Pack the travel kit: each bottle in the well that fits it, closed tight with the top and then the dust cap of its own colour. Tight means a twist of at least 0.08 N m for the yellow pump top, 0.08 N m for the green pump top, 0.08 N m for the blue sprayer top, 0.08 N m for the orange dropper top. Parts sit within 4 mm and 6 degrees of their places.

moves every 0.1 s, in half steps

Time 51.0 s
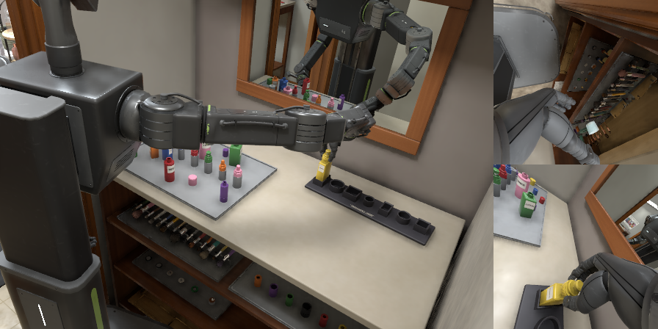C533 R578666529500600498472502596021t512521605i521554606m505555605r492534554l482533549e542604452 L394722485589478539475403503081t513510603i518411604m503410605r489410602l476412586e339650422

R494498498503618499500t503517496i498490497m500494498r500500498l501500498
R494498500504616499500t503518495m500493497r500500498l501501498
R493500502504614499500r500500498
R495500503503616499500i498489497r500500498l500500498
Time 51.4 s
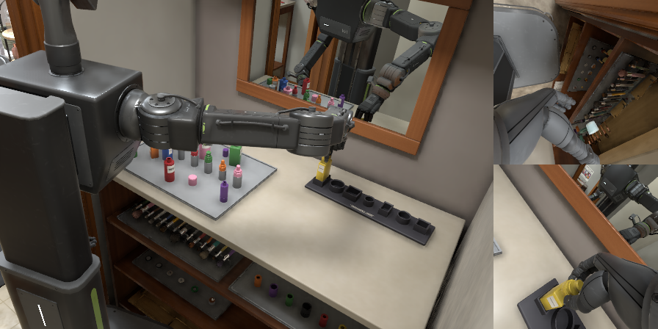C533 R578667528499600498537502593021t511522605i520555606m505555605r492534551l483533546e543599442 L394722485589478539475403502081t513510603i518411604m503410605r489410602l476412586e339650422

R499500502503624499500r500500498l500500498
R501500503501630496500
R501500503501634496500t504517495r500501498l500501498
R499500502499636496500
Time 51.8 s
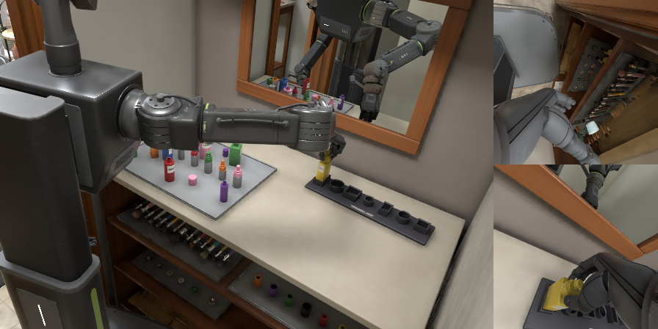C533 R578667529498600500588502548021t511522605i521555606m505555605r492534549l482534544e543598447 L394722485589478539475403502081t513510603i518411604m503410605r489410602l476412586e339650422

R497498501499636496500e483492608 Le500502500
R496498501499610497500
R497498501499568497500t504517495r499501499l500501499
hold
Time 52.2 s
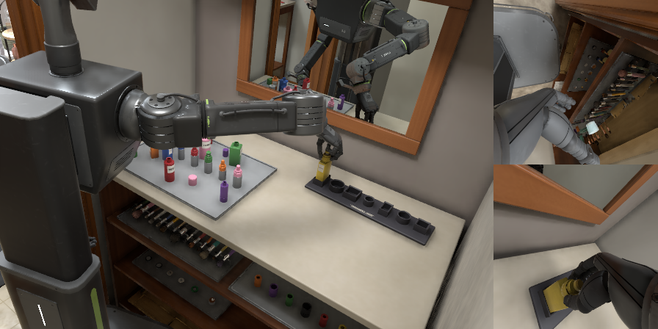C533 R578667529499600501599501486021t512522605i521554606m505555605r492535548l482535543e540597461 L394722485589478539475403503081t513510603i518411604m503410605r489410602l476412586e339650422

R498498499
hold
R498498499498502499500
hold
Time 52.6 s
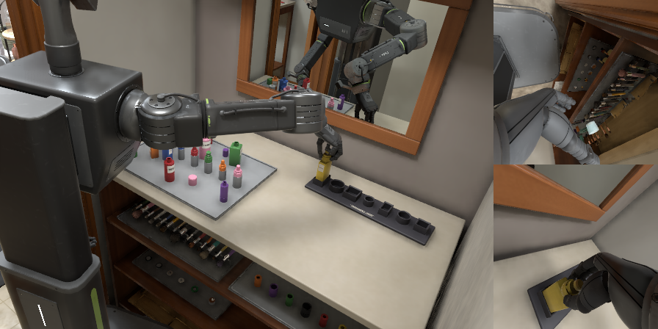C533 R578667529500600501598501482021t512522605i521555606m505555605r491536547l482535542e540598462 L394722485589478539475403502081t513510603i518411604m503410605r489410602l476412586e339650422

hold
R496500499500492500500t503512497i499492498m500495499
R496500499500478500500t501504499i500498499m500499499
R496500499500444500500t500499500i500501500m500501500
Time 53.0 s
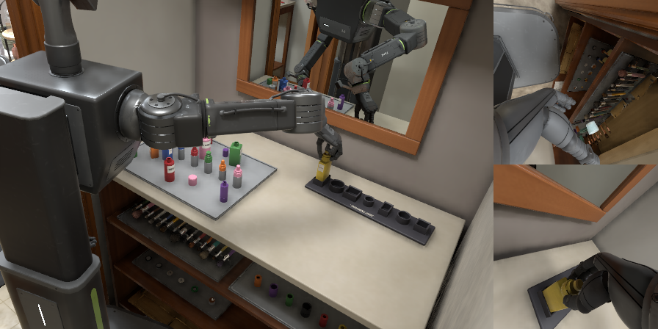C533 R578667529500600500599500483021t512521605i521555606m505555605r491536547l482535542e540598462 L394722485589478539475403503081t513510603i518411604m503410605r489410602l476412586e339650422

R496500499500410500500t500499500i499501500m500502500
R496500499500384500500t500499500i499502500m500502500
R497498497502374501500t500498500i500502500m500503500
R499498497502370501500t500494500i500508500m500506500r500500501l500500501e508502423 Le500502500
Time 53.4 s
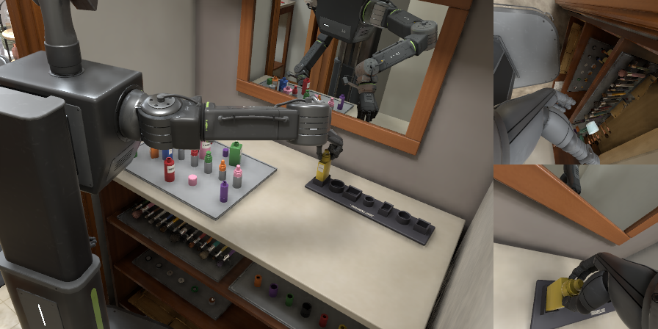C533 R577667529499600499592501539026t513519605i520558606m505558605r491536547l482535542e542598449 L394722485589478539475403502081t513510603i518411604m503410605r489410602l476412586e339650422

R499498497502370501500i500508499r500499503l500499503
R498496499502374501500t500498500i500505499m500504500l501498505
R500496500504380499500i500501499r500499505l500499503
R502494501504384499500
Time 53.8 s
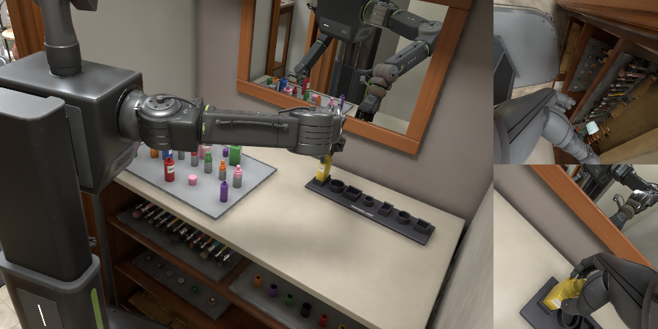C533 R577667529499600497544503590037t513515605i520564605m505563605r491534551l482534547e543599442 L394722485589478539475403502081t513510603i518411604m503410605r489410602l476412586e339650422

R504494501504384499500r500500503l500500501
R501494503504382501500
R498494506504376501500r500500502l500500501
R496496505506394502500l500500501
